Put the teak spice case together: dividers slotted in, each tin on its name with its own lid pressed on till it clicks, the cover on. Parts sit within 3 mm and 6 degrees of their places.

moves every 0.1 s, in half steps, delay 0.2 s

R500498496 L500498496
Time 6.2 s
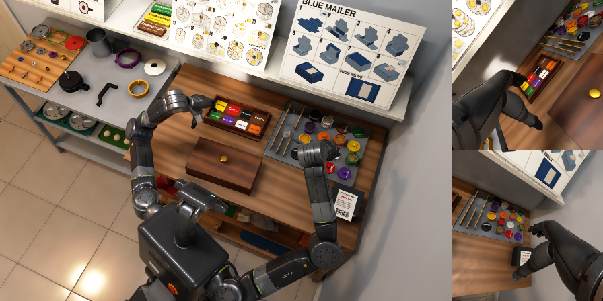C561 R569787399500600500571500571096t515488623i521606624m504606625r487607622l472604602e565788321 L468812463500600500429500429096t515512623i521394624m504394625r487393622l472396602e400823455

hold
Ri501500500r500489501l500498501
Ri502500500m501500500r500458494l502476507 L500496498
Rm502500500r502436467l506446496
Rr503449447l507439468
Ri501500500r502476456l504462454
Rl502488463
Rl500500483
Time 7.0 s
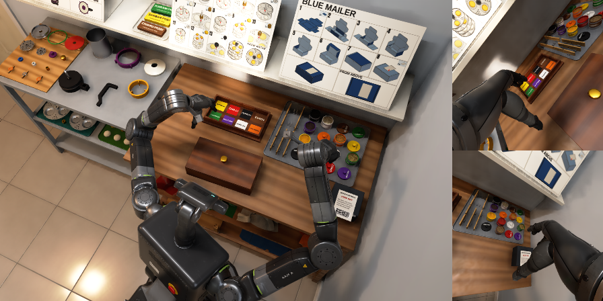C561 R569787399500600500571500571096t515488623i523606624m506606625r489543591l477550598e565788321 L468812463500600500429500429096t515512623i521394624m504394625r487393622l472396602e400823455

Rr500501495l501500494
R498498498r500500498
R496500500502498502500r500500498
R492504504504498506500r500500499
R488506508506496510500
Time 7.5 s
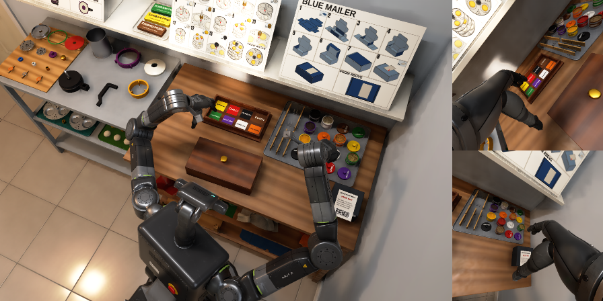C561 R569787399500600500571500571096t515488623i524605624m506606625r490540568l479539560e565788321 L468812463500600500429500429096t515512623i521394624m504394625r487393622l472396602e400823455

R482510511506494516500e504510498
R474512513507492520500e504508498
R466512515511492526500e506510498
R459514519511492530500e508520500
R453510521513490536500e510518500
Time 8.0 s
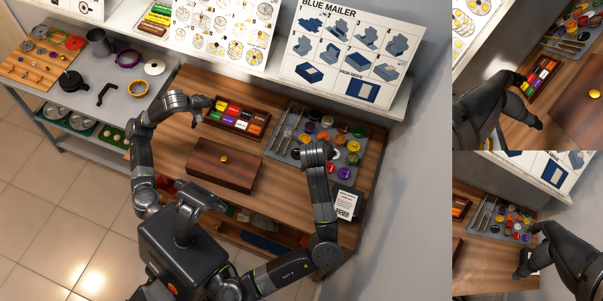C561 R564790402488599505567505574096t515488623i524605624m506606625r490540567l479539559e566790321 L468812463500600500429500429096t515512623i521394624m504394625r487393622l472396602e400823455

R447508521515490542500e510522494
R441506518515490550500e512528494
R438496516514490556500e510524496
R434488514514492562500e512532494
R432476510514494568500e512530494
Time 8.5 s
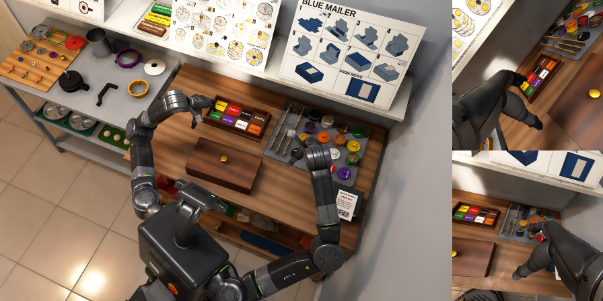C561 R552792408458590513558516580096t515488623i524605624m506606625r490540567l479539559e567794321 L468812463500600500429500429096t515512623i521394624m504394625r487393622l472396602e400823455

R434470504510494574500e512536496
R440456500508494580500e510532496
R446444496506496586500e512540492
R460432493501498592500e512540492
R478424489497498596500e512542492
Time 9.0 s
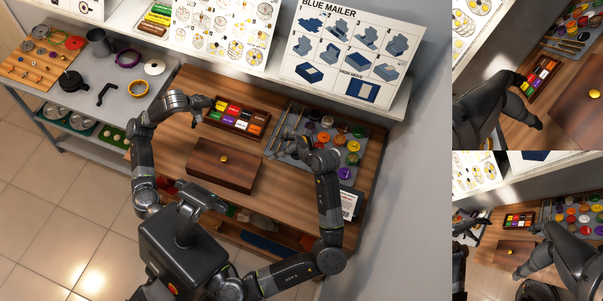C561 R532783411411543517535538586096t515488623i524605624m506606625r490540567l479539559e571803319 L468812463500600500429500429096t515512623i521394624m504394625r487393622l472396602e400822454

R498412488493496602500e510538490
R518412485487496606500e510542488
R542414487483494608500e508544490
R564420490479492609500e506544488
R586430492475490613500e506542488
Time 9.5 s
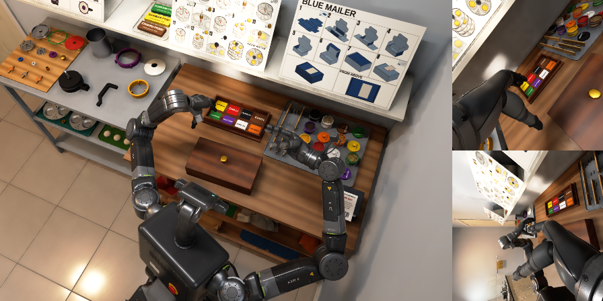C561 R530760409409462515491555583096t515488623i524605624m506606625r490540567l479539559e573812316 L468812463500600500429500429096t515512623i521394624m504394625r487393622l472396602e400823455

R600442499469488615500e506538484
R602458507463482613500e504530486
R588472516459478611500e504514488
R567486528453472609500e502502488
R543502541445468604500e502488492
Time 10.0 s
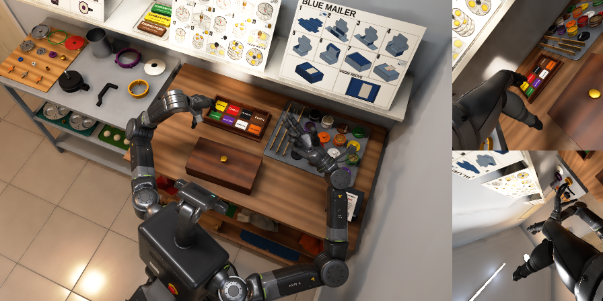C561 R554743410475407527435537566096t515488623i524605624m506606625r490540567l479539559e575819312 L468812463500600500429500429096t515512623i521394624m504394625r487393622l472396602e400823455

R523516553441466602500e498476498
R506532562435470602500e498466502
R488542566433474598500e494458510
R474556561431480590500e492458516
R460560553434486580500e489456518
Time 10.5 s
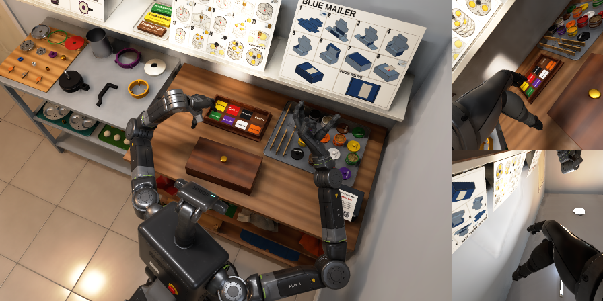C561 R565746422534433566409493540096t515488623i524605624m506606625r490540567l479539559e575815311 L468812463500600500429500429096t515512623i521394624m504394625r487393622l472396602e400822454

R449570539434490572500e487454520
R443576526434494568500e485450520
R438580510432496564500e484448516
R442586494432500556500e486458514
R453588481435506550500e488466510
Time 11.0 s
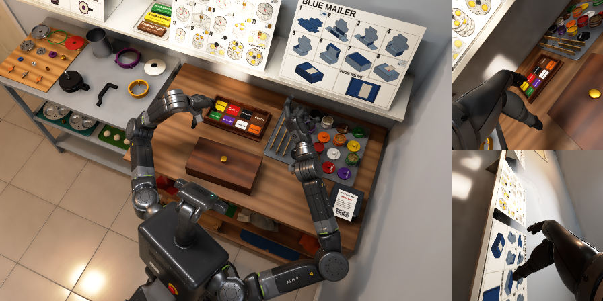C561 R555768437546517587426453548096t515488623i524605624m506606625r490540567l479539559e571802316 L468812463500600500429500429096t515512623i521394624m504394625r487393622l472396602e400823455

R475592469437512546500
R497590458439516542500
R519590451443516538500
R538588443447518535500
R550588439449518533500
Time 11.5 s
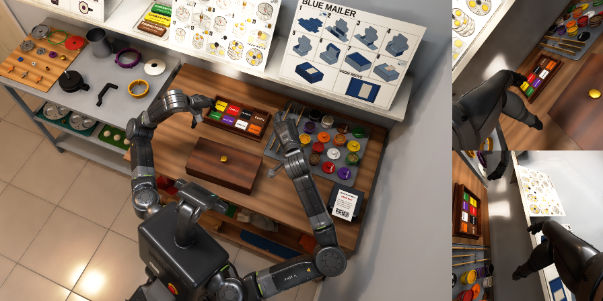C561 R547793430532575558450461577096t515488623i524605624m506606625r490540567l479539559e570797316 L468812463500600500429500429096t515512623i521394624m504394625r487393622l472396602e400823455

R552582437453516529500
R550574439459514525500e513532480
R546566439463512523500e513536480
R540556443469510521500
R531546451473508519500
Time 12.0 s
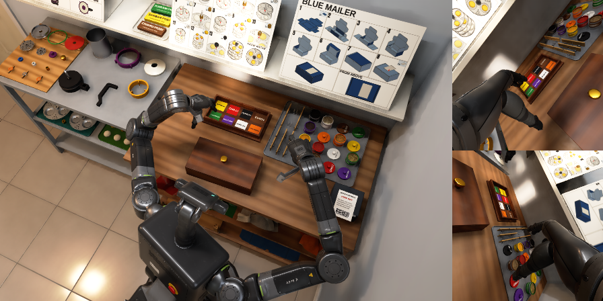C561 R557814415516596524468482593096t515488623i524605624m506606625r490540567l479539559e572802312 L468812463500600500429500429096t515512623i521394624m504394625r487393622l472396602e400823455

R523534459480506515500
R517526466484504512500
R511516476490502506500
R506508486
R502502494498500502500
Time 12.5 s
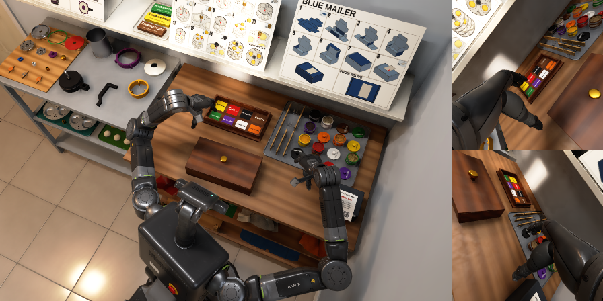C561 R564826402501600501476499597096t515488623i524605624m506606625r490540567l479539559e575808307 L468812463500600500429500429096t515512623i521394624m504394625r487393622l472396602e400823455

hold
hold
hold
hold
hold
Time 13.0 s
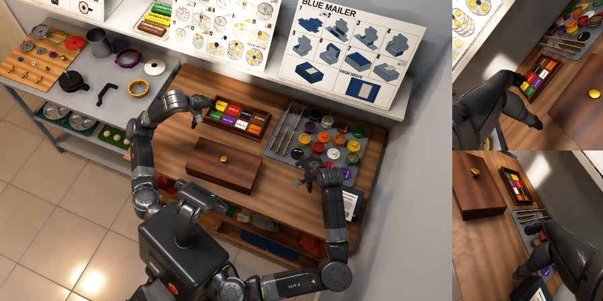C561 R564827402500600500476500597096t515488623i524605624m506606625r490540567l479539559e575808307 L468812463500600500429500429096t515512623i521394624m504394625r487393622l472396602e400823455

R498496498
R498494496
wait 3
B500500502
B501500508
B502499518
B503498528
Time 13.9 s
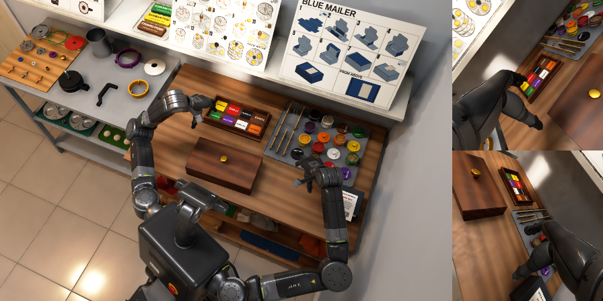C561 R564826402500600500476500597096t515488623i524605624m506606625r490540567l479539559e575808308 L467812463500600500429500429096t515512623i521394624m504394625r487393622l472396602e399823454

B504498538
B505498548
B505497558
B506496565
B507496570
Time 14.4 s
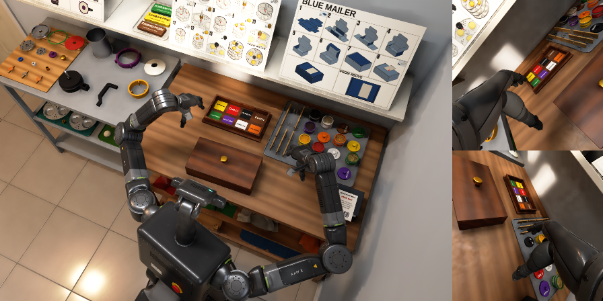C561 R556826416500600500465500594096t515488623i524605624m506606625r490540567l479539559e577808323 L453812466500600500438500422096t515512623i521394624m504394625r487393622l472396602e387823450

B508496574
B508496580
B508496582
B508496581
B508496580
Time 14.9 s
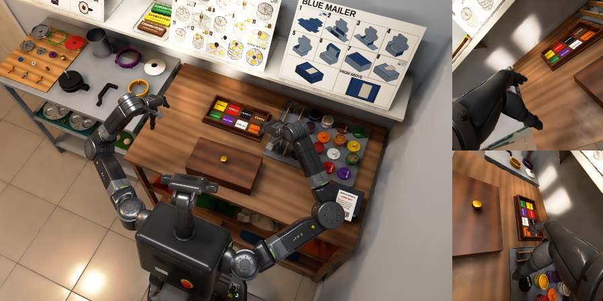C561 R527826447500600500439500579096t515488623i524605624m506606625r490540567l479539559e574808369 L414812465500600500463500407096t515512623i521394624m504394625r487393622l472396602e353823427

B508497576
B508497572
B507496568
B506497562
B505497555
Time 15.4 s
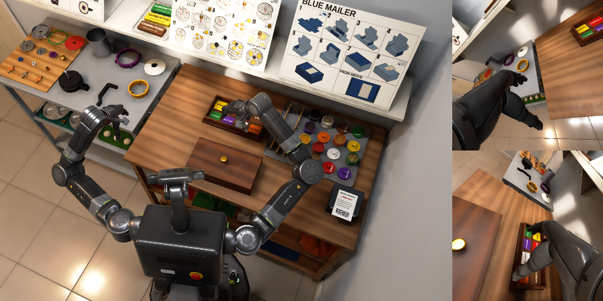C561 R492826468500600500419500559096t515488623i524605624m506606625r490540567l479539559e559808406 L378812453500600500491500400096t515512623i521394624m504394625r487393622l472396602e331823401

B504498545
B503498535
B503499525
B502499514
hold
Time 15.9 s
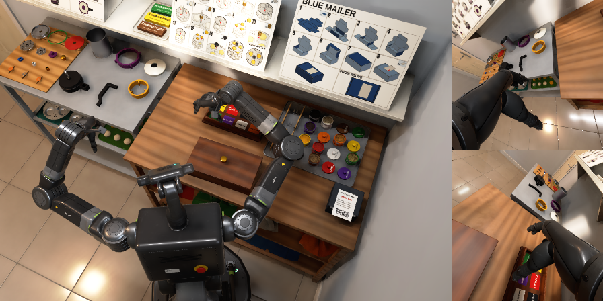C561 R468826476500600500410500544096t515488623i524605624m506606625r490540567l479539559e546808424 L359812441500600500509500400096t515512623i521394624m504394625r487393622l472396602e322823383

hold
hold
hold
hold
R522494493t500504501i500493501m500496500
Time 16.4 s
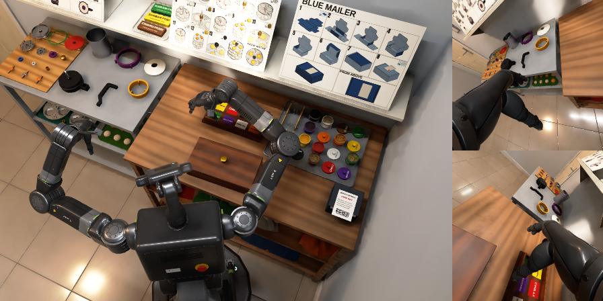C561 R466826476500600500410500543096t515488623i524605624m506606625r490540567l479539559e546808425 L357812440500600500510500401096t515512623i521394624m504394625r487393622l472396602e321823382

R544492487t500510501i500487501m500490500
R575500482502500502500t500511501i500486501m500488500
R595514479502500504500t500513500i500489500m500488500
R607524479502500504500t500512500i500489500m500488500
R609528483502500504500t500513500i500489500m500488500e572528440
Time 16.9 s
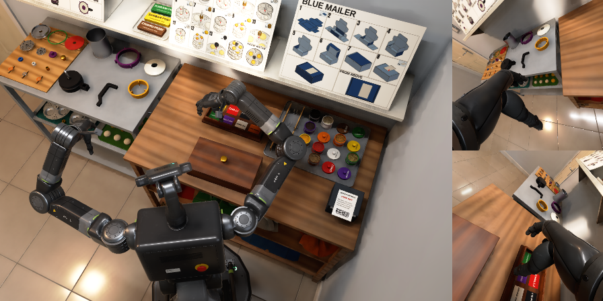C561 R479827473499600501410499543077t515500624i524590626m506594625r490540567l479539559e556811419 L357812440500600500510500401096t515512623i521394624m504394625r487393622l472396602e321823382

R608532487502500504500t500513500i500489500m500488500e568526434
R606534489502498504500t500512500i500488500m500488500e558524438
R604534491500498504500t500510500i500488500m500488500
R606538497500500504500t500509500i500487500m500488500
R606538503502500504500t500509500i500494500m500488500
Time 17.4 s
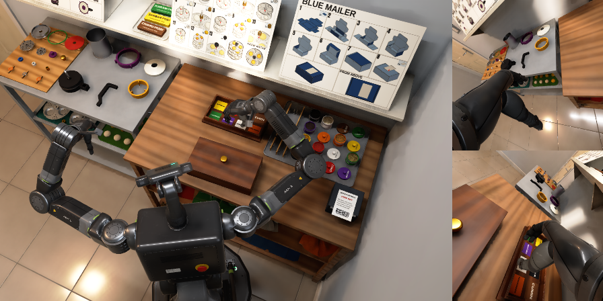C561 R505835470495600502409494542040t515519624i524572626m506575625r490540567l479539559e571818403 L358812440500600500510500401096t515512623i521394624m504394625r487393622l472396602e321823382

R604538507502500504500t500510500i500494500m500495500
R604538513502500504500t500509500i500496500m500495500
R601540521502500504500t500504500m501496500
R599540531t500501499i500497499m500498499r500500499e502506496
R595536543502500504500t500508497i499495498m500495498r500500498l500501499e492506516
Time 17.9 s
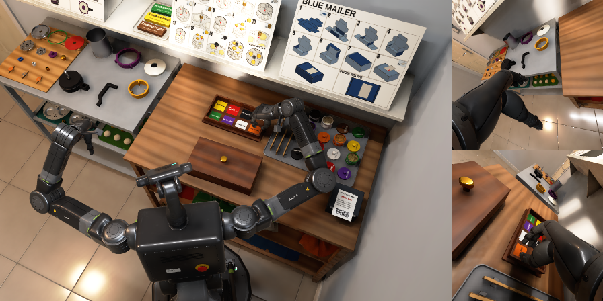C561 R531845473491600504410490542016t515531625i524562626m506563626r490540567l479539559e578822393 L358812440500600500510500401096t515512623i521394624m504394625r487393622l472396602e321823382

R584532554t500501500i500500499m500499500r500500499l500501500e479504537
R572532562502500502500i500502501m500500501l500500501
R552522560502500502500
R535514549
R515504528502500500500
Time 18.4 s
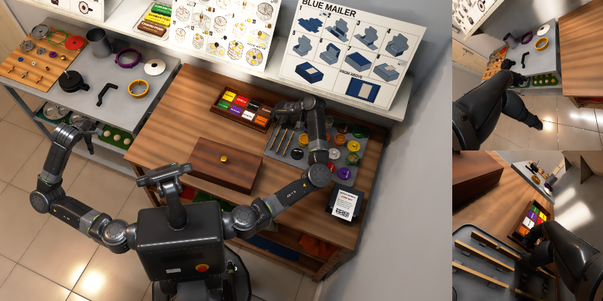C561 R551854486487599505410486542014t515532624i524562626m506561625r490540566l479539560e572824402 L358812440500600500510500401096t515512623i521394624m504394625r487393622l472396602e321823382

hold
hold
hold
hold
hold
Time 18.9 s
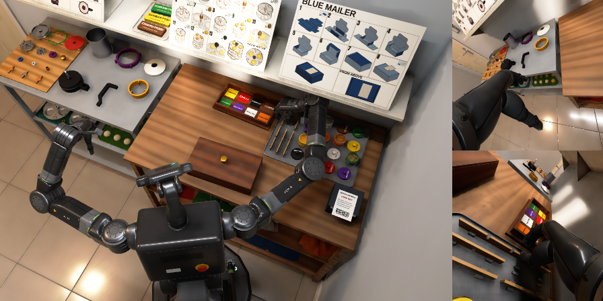C561 R553855490487599506410486542014t515532624i524562626m506561625r490540566l479539560e569824406 L358812440500600500510500401096t515512623i521394624m504394625r487393622l472396602e321823382

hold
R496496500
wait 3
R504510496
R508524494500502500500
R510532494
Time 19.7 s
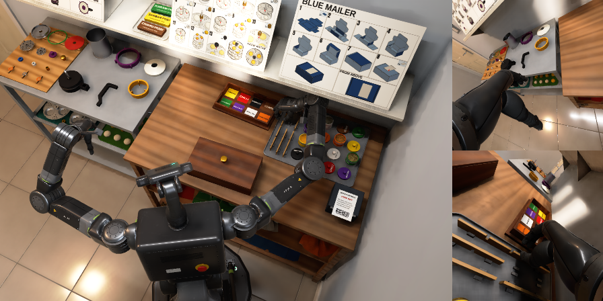C561 R552855490487599506410486542014t515532624i524562626m506561625r490540566l479539560e569824406 L358812440500600500510500401096t515512623i521394624m504394625r487393622l472396602e321823382

R504528496
R502516498
hold
hold
R498498498
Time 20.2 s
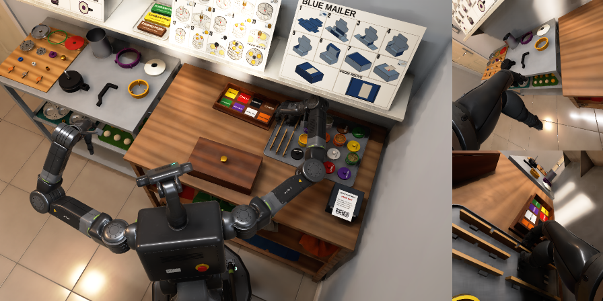C561 R554861489487599506411486542014t515532624i524562626m506561625r490540566l479539560e570826405 L358812440500600500510500401096t515512623i521394624m504394625r487393622l472396602e321823382

hold
Rt500505500i500494500m500495500
hold
Rt500505500i500493500m500494500
Rt500504500i500493499m500494500
Rt500504500m500495500
Rt500503499i500497499m500499499
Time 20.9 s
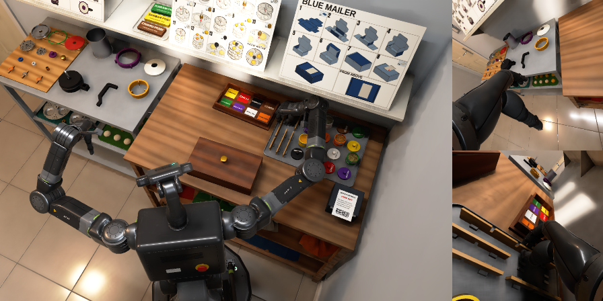C561 R554861490487599506411486542005t515536624i524556626m506556626r490540566l479539560e570826405 L358812440500600500510500401096t515512623i521394624m504394625r487393622l472396602e321823382

Rt501510496i499496498m500498497r500501498l500500498
Rt502516493i498494497m500495496r500500497l501500497
Rt502516494i498493497
Ri498492497m499494497r500500497l501501497
Rr500500497
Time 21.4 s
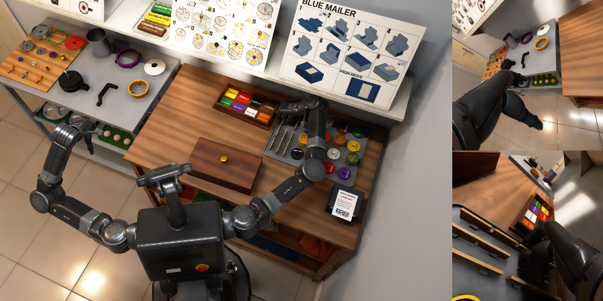C561 R554861489487599506411486542000t515538624i524554625m507554625r490540564l479539558e570826405 L358812440500600500510500401096t515512623i521394624m504394625r487393622l472396602e321823382

Rl501500498
Rr500500497l500500498
R498492498
R494472498r500501497l500500498
R488450500502502500500
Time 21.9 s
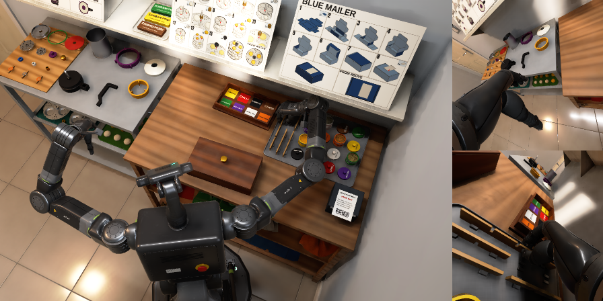C561 R554861489487599506411486542000t515538624i524553625m506554625r490540560l479540554e570826405 L358812440500600500510500401096t515512623i521394624m504394625r487393622l472396602e321823382

R478448501502514500500r500501498l500501498
R472458501502528502500
R466470501502538504500e527494463
R462474503504540504500r500501499l500501499e525494465
R458478503504540504500e521494469
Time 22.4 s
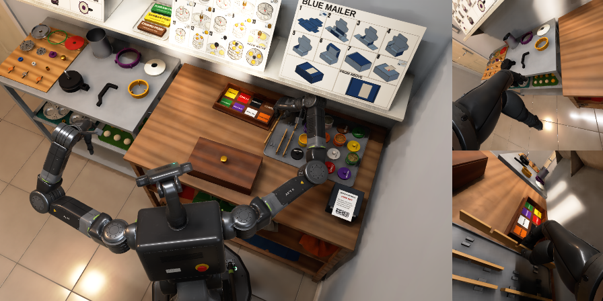C561 R549852490488599509419485556000t515538624i524553625m506554625r490541557l478541552e573824400 L358812440500600500510500401096t515512623i521394624m504394625r487393622l472396602e321823382

R458480503504538504500e517494474
R458482505504538504500m500494498r499502499e513492478
R458484503504540504500
R456486503504540504500
R456486503504540504500
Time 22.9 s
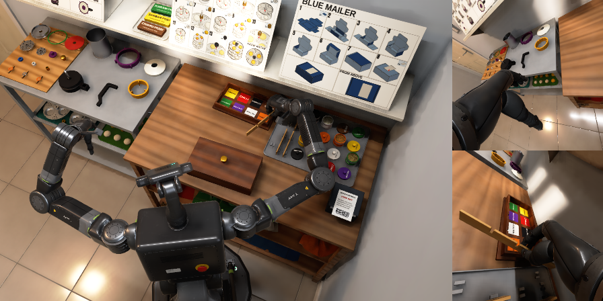C561 R539847492489598516442481579000t515538624i524553625m506554625r490543556l478542551e577822394 L358812440500600500510500401096t515512623i521394624m504394625r487393622l472396602e321823382

R454488505506538502500
R452490505506538502500
R452490505506538502500
R454492503504540502500
R454494505504540502500
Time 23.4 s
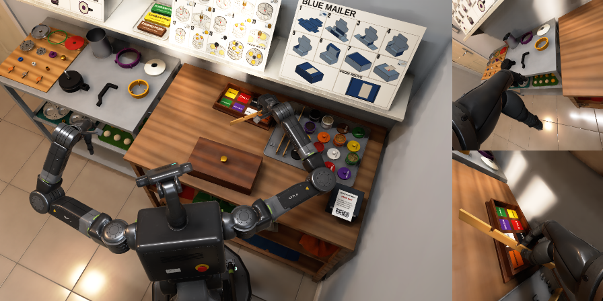C561 R528845494493597523471476593000t515538624i524553625m506554625r490543555l478542551e577821394 L358812440500600500510500401096t515512623i521394624m504394625r487393622l472396602e321823382

R454496505504540500500
R454498505506540500500e469492547
R456498505506540500500
R456502505506540500500
R456504505504540500500
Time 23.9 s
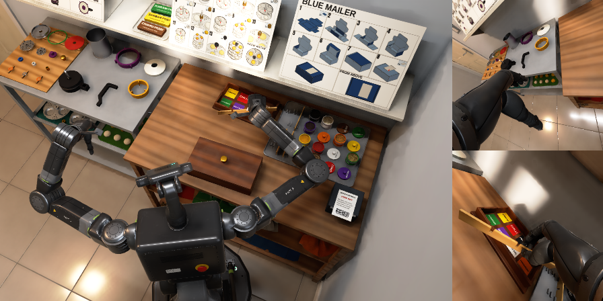C561 R517845496501596528504472596000t515538624i524553625m506554625r490543555l478542551e571820404 L358812440500600500510500401096t515512623i521394624m504394625r487393622l472396602e322823383

R456512505504540500500
R462518505504538498500
R472522503504532498500
R484522500502522498500
R494514498502512500500
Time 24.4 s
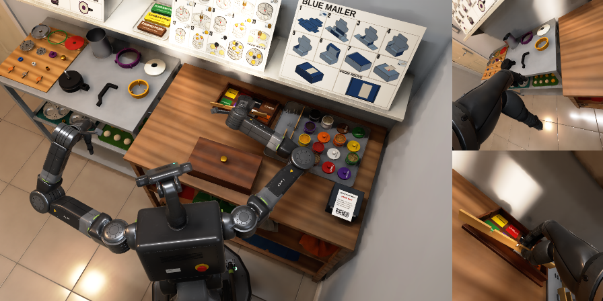C561 R507848498511595530534468589000t515538624i524553625m506554625r490543555l478542551e559821417 L358812440500600500510500401096t515512623i521394624m504394625r487393622l472396602e322823383

hold
hold
hold
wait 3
R502498498
R504498498
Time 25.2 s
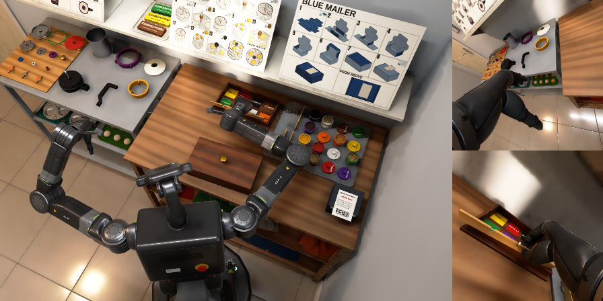C561 R506851498513595530539468586000t515538624i524553625m506554625r490543555l478542551e557822418 L358812440500600500510500401096t515512623i521394624m504394625r487393622l472396602e322823382

hold
hold
hold
R514490516498502500500
R529484537496504502500
R546484559492508504500e486484510
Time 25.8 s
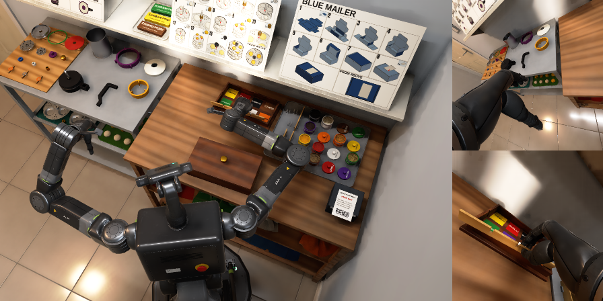C561 R508850499513595529539468586000t515538624i524553625m506554625r490543555l478542551e557822418 L358812440500600500510500401096t515512623i521394624m504394625r487393622l472396602e322823382

R556492570488510506500
R552500566488512508500
R539510547490508506500
R519508525496504504500
hold
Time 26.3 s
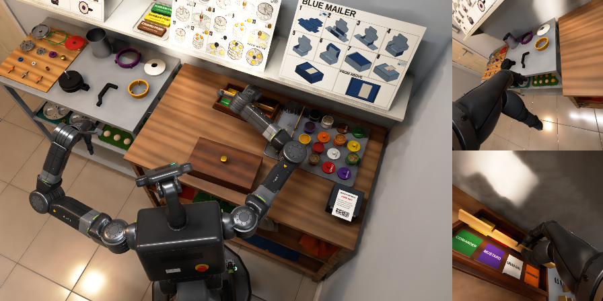C561 R518849512510597520546477586000t515538624i524553625m506554625r490543555l478542551e554820421 L358812440500600500510500401096t515512623i521394624m504394625r487393622l472396602e321823382

hold
hold
hold
R500504498500502500500
R500510498
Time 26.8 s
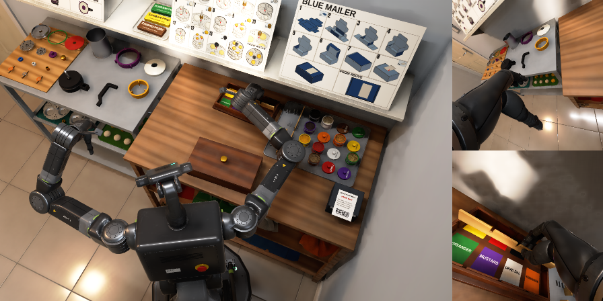C561 R520850514510598519547479585000t515538624i524553625m506554625r490543555l478542551e553820422 L358812440500600500510500401096t515512623i521394624m504394625r487393622l472396602e321823382

R498512498
R498508498
R498504494
R496500490
R496500488
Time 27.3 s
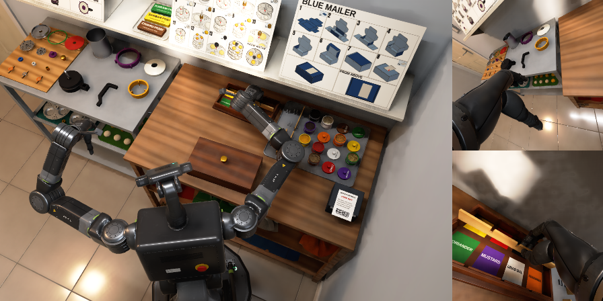C561 R519852514510598519548479585000t515538624i524553625m506554625r490543555l478542551e553821422 L358812440500600500510500401096t515512623i521394624m504394625r487393622l472396602e321823382

R496500490
R500500498496500502500
R504500504490500506500
R504500506
R504500504
